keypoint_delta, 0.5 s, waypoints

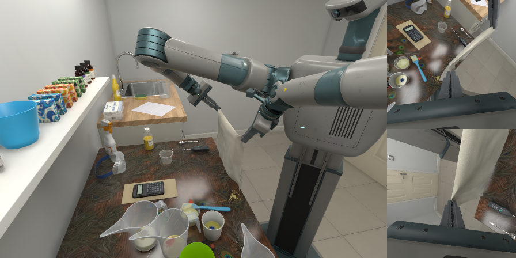R 129 404 1013, 70 67 24, -66 74 -12, 3. L 204 400 684, -24 85 47, 45 -34 83, 3. Camera 1508, 0 46 89, 100 0 0

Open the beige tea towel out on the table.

R368639484502497500496503499 L381624487482499494469493489
